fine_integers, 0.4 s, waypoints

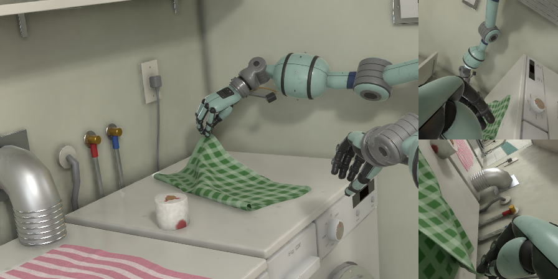R 610 -721 105, 43 -30 -85, 82 52 23, 0, tips 12 52 123, 22 47 125, 2 51 127, -13 47 122. L 464 -81 125, 29 -50 -81, 32 85 -41, 25, tips 15 -27 124, 21 -67 125, 4 -66 125, -13 -67 122. Camera 893 966 501, -16 -96 -24, -98 19 -10
60979,-72143,10468,13207,22275,-583,0,1174,5165,12266,2208,4681,12452,209,5077,12682,-1292,4653,12193,46441,-8091,12470,3479,26588,-6813,2452,1497,-2688,12397,2079,-6650,12515,403,-6630,12530,-1261,-6667,12176

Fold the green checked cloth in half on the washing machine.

62367,-71607,8576,13329,21905,-881,0,2006,8310,10413,1839,2736,11419,563,3664,11863,-1291,4648,12194,46461,-8091,12466,3478,26588,-6812,2470,1494,-2698,12397,2061,-6702,12524,424,-6673,12518,-1258,-6672,12173
